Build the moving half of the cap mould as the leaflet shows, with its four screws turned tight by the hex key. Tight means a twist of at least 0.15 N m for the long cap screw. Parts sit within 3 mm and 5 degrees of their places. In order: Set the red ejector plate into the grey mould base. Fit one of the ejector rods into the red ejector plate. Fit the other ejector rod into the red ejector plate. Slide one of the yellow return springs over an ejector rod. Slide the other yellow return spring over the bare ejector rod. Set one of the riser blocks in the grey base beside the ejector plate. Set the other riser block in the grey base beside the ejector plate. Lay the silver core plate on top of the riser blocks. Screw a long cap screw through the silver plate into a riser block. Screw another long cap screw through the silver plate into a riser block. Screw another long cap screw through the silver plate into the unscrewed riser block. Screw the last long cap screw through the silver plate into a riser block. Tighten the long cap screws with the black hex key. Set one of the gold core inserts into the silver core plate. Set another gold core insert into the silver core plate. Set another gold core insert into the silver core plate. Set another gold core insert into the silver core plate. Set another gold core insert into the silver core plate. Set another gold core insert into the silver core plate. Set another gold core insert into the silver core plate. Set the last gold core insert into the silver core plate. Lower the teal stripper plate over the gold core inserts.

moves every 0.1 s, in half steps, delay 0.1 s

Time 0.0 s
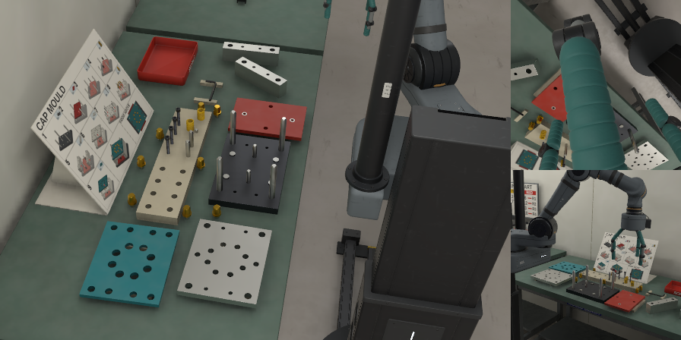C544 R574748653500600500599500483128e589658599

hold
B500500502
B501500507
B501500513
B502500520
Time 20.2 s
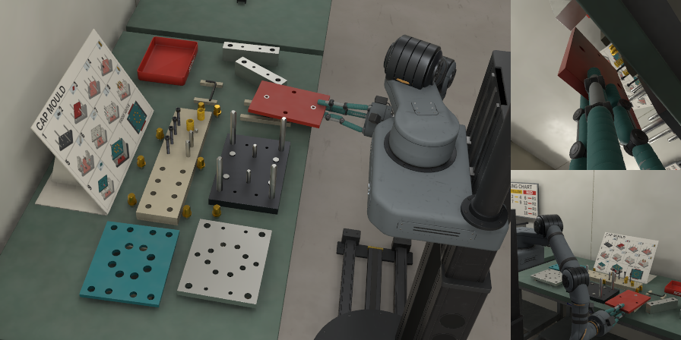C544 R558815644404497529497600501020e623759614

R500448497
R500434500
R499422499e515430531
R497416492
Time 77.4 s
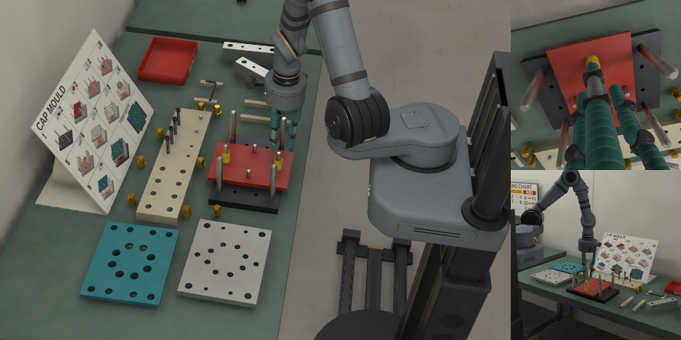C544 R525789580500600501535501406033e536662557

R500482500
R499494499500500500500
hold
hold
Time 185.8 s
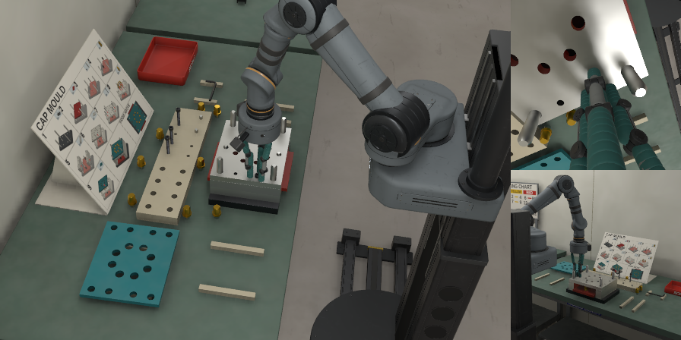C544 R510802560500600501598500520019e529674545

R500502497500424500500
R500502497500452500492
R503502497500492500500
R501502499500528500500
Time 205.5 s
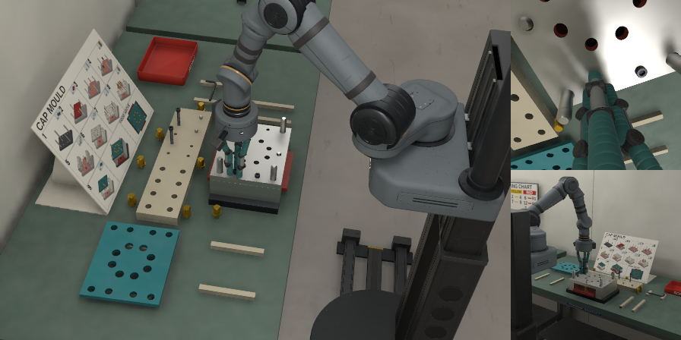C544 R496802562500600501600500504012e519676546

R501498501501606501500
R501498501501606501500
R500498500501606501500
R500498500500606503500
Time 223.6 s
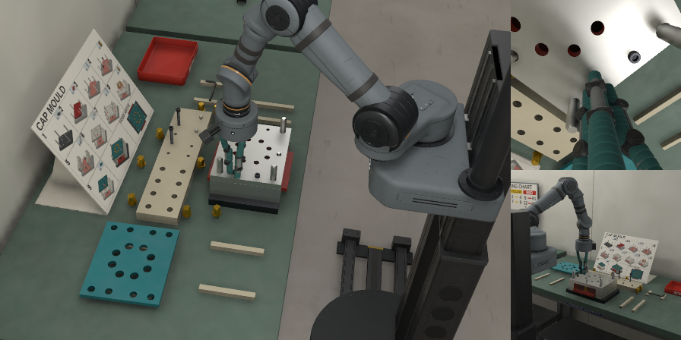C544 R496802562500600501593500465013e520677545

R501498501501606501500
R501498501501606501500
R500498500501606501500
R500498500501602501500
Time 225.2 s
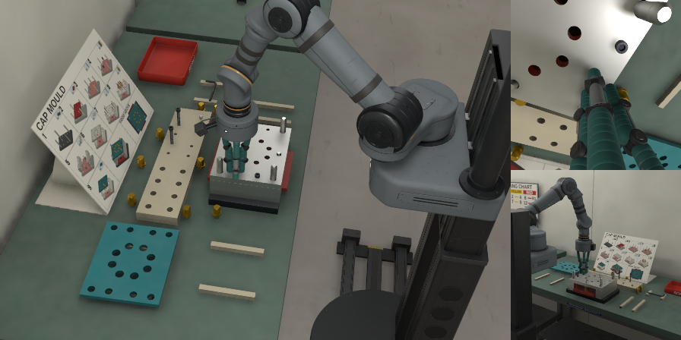C544 R496802562500600502595501468019e520677546

R500500500499394499500
R500500500499394499500
R500500500500394500500
R500500500500394500500
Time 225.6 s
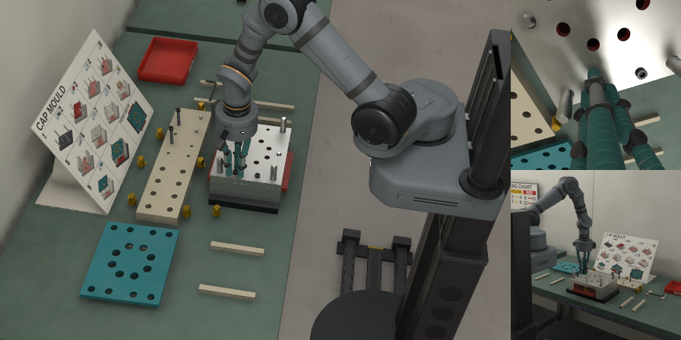C544 R496802562500600501589499546019e518675547

R500500500500394497500
R500500500500394497500e496498502
R500500500499394499500
R501500499499394499500
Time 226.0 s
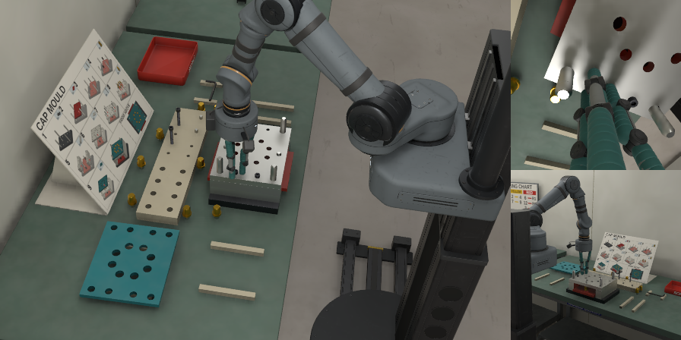C544 R496802562500600502530498595019e517675548

R499500501499394499500
R499500501499394499500
R499500501499394499500
R501500499499394499500
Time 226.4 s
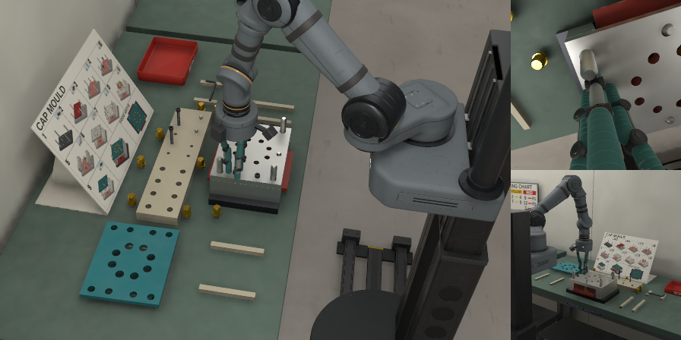C544 R496801562500600501453499588019e515673550

R501500499500394500500
R500500500500394500500
R500500500500394497500
R501500501500398497500
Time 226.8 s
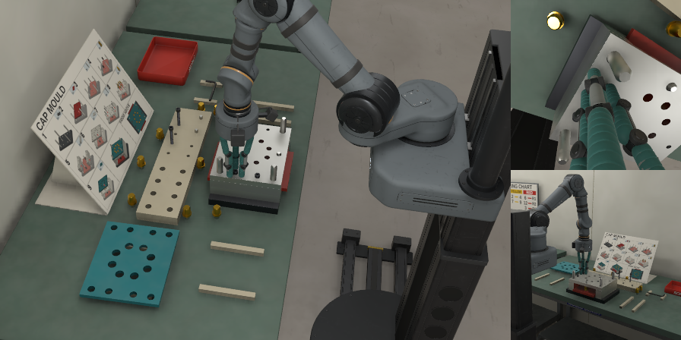C544 R496801562500600501404499528019e512672552

R499500501500422500500
R500500500500448500500
R500500500500474500500
R500500500499492499500
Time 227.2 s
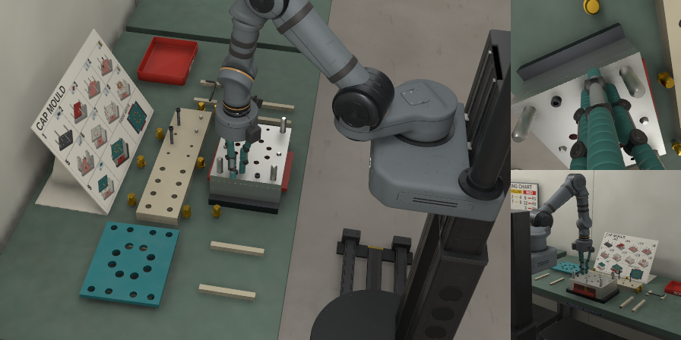C544 R496801562500600502403500476019e511671553

hold
R500500500
hold
hold
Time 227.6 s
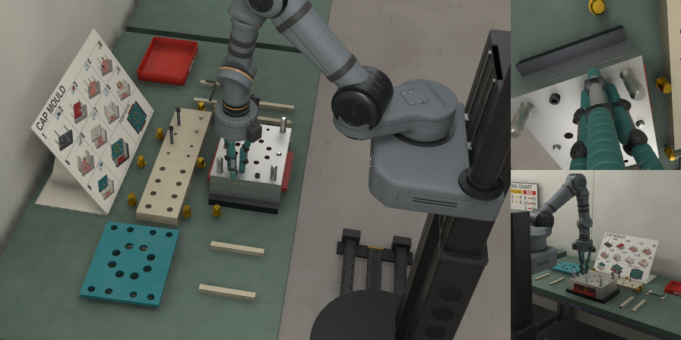C544 R496801562500600501403501475019e510671554

hold
R503500500
hold
hold
hold
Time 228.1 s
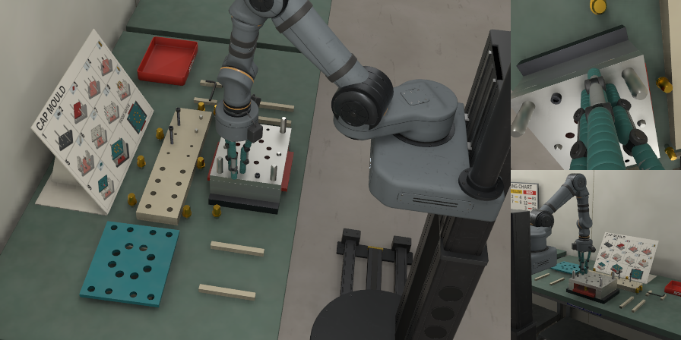C544 R497801562500600501403501475019e511671554

R500500500500518500493
R500500500501540501500
R500500500501568501500
R500500500501592501500e512506487
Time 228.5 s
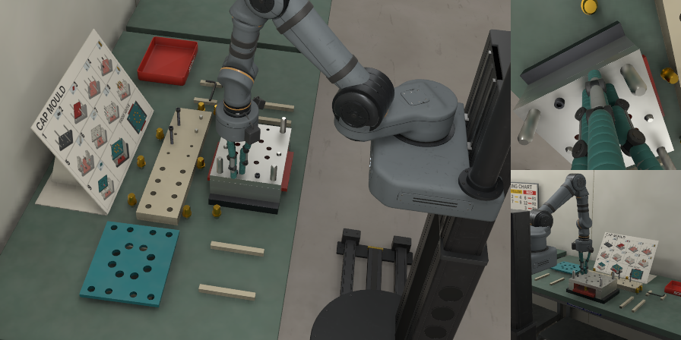C544 R497801562500600502400500504014e512672553

R500500500499604501500
R499500501500606503500
R499500501501606501500
R500500503501606501500
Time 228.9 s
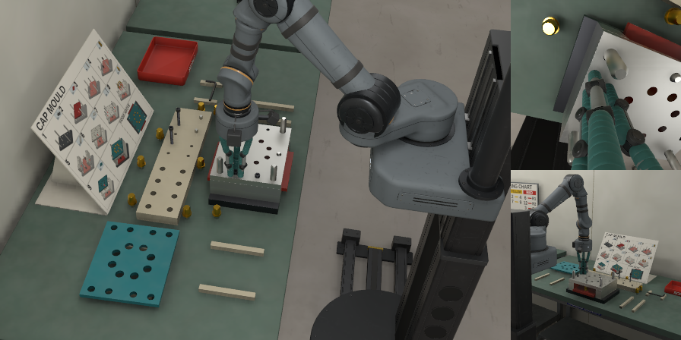C544 R496802562500600502432499573013e514673550

R501500501500606503500e514510491
R501498501499608501500
R503498500500606500500
R503498500501606501500
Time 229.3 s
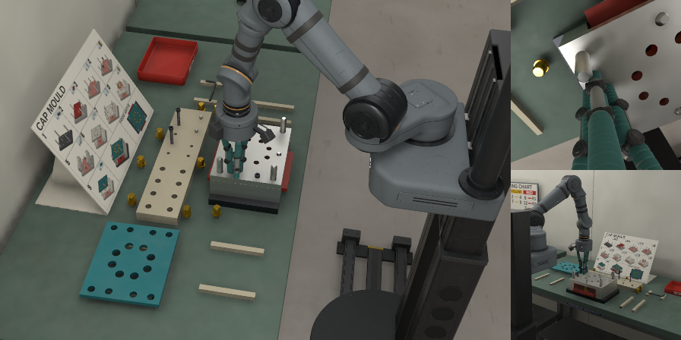C544 R496802562500600501504499600013e516674549

R503498500501606501500
R503498500501606501500
R503498500501606501500
R503498500500606503500
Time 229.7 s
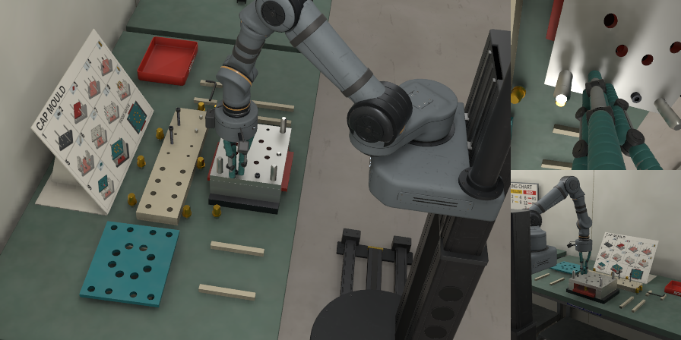C544 R496802562500600502574499567013e518675547

R503498500500606503500
R503498500500606500500e511510491
R503498500500606500500
R503498500501606501500
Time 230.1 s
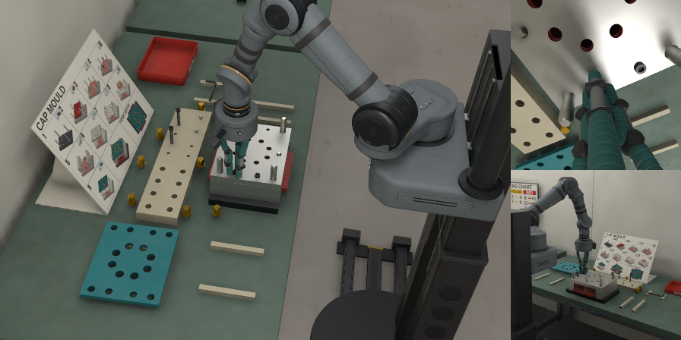C544 R496802562500600501600500494013e520677546

R503498500501606501500
R503498500500606500500
R503498500500606500500
R503498500501606501500
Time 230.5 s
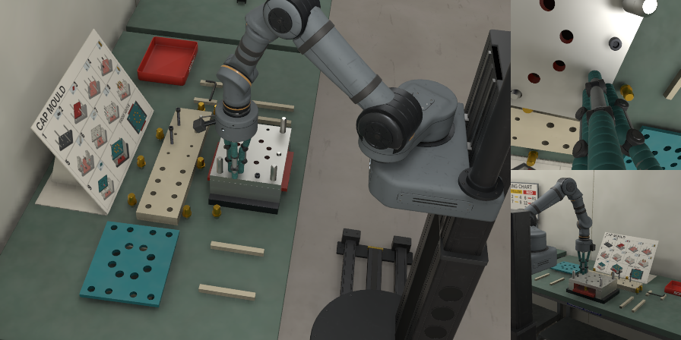C544 R496802562500600501566501425013e521678545

R503498500501606501500
R503498500501602501500
R503498500500580500500
R503498500500550500506
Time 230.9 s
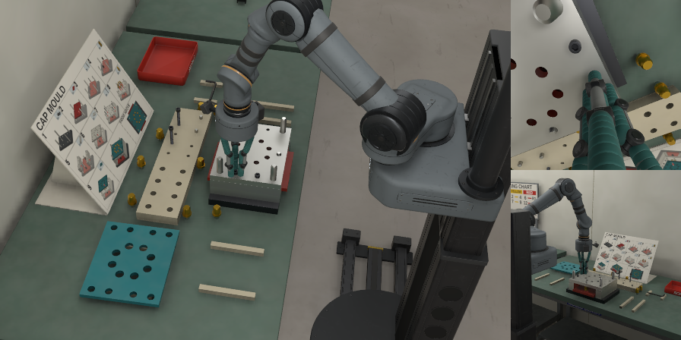C544 R496802562500600501500501400013e523678544

R503498500500508500500
R503498500501470499500
R500500500500434497500
R497502500499408499500e497500503
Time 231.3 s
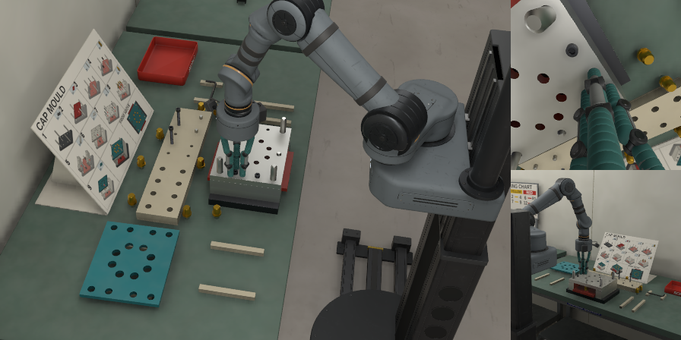C544 R497801562500600502517502401019e522678544

R497502500499396499500
R501500499499394499500
R501498499500392500500
R499500501500394500500
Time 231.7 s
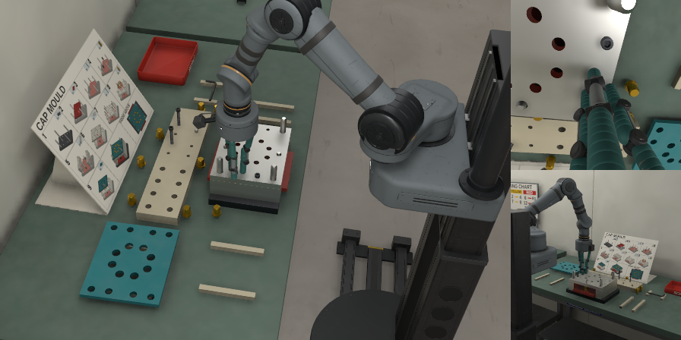C544 R497801562500600501582501442019e521677545

R500500500499394499500
R500500500499394499500
R500500500499394499500
R500500500499394499500
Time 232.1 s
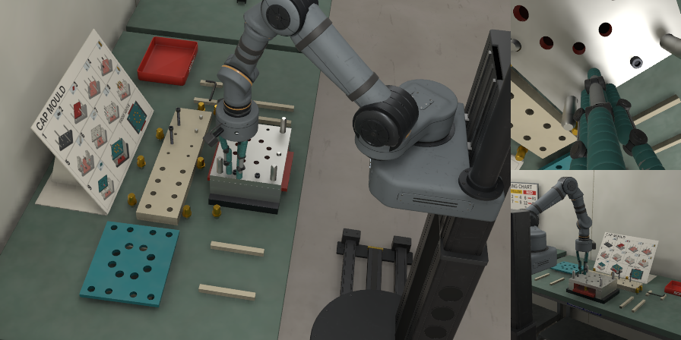C544 R497801562500600501598500517019e519676546

R500500500499394499500
R499500501500394500500
R500500500500394500500e497498503
R500500500499394499500
